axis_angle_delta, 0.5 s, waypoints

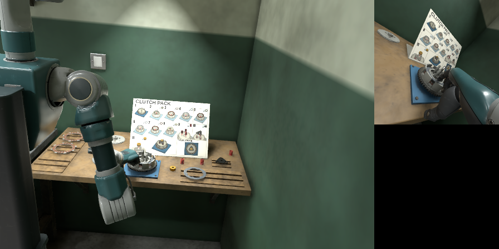R 439 -228 47, 36 -21 -91, 79 -45 42, 57, tips 16 -2 124, 15 96 126, 6 43 74, -10 40 66, -22 39 60. Base. Camera -722 -429 757, 92 -3 -38, 0 -100 9

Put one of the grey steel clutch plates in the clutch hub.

position: -0.5 0.5 -0.4; gripper: 5.7; thumb: 0.1 0.0 0.0; index: 0.0 0.0 0.0; middle: 0.0 0.0 0.0; ring: 0.0 0.0 -0.1; little: 0.0 0.0 0.0
base: 0.0 0.0 0.0
